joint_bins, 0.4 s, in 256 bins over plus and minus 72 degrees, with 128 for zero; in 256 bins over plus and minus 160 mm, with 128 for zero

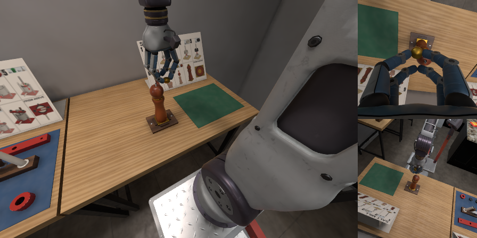R joints -2 -3 116 0 68 -100, 677 13 261, -1 0 -100, -20 98 0, 20, tips 19 -19 146, 18 17 146, -18 7 142, -18 -8 142. Torso joints 355. Camera 299 153 483, 57 -31 -76, -48 -88 0

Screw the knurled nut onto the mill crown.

123 132 125 128 127 133 10 128 128 128 128 128 128 128 128 128 128 128 128 128
